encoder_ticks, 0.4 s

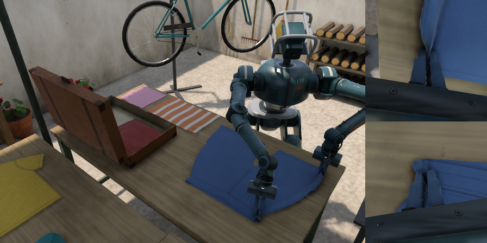R joints 88 11 -107 39 -106 55 -124, 741 -185 19, 55 -16 -82, -29 -96 -1, 7. L joints 105 31 -118 96 101 -69 25, 476 141 15, 0 0 -100, -57 -82 0, 4. Torso joints 248. Base. Camera 1556 -384 1013, -82 -10 -56, -10 99 -2
3053,2173,831,2495,838,2673,642,7,3243,2405,707,3144,3200,1263,2332,4,248,0,0,2048

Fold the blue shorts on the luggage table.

3063,2187,834,2518,837,2678,664,8,3267,2402,715,3164,3201,1240,2354,0,248,0,0,2048
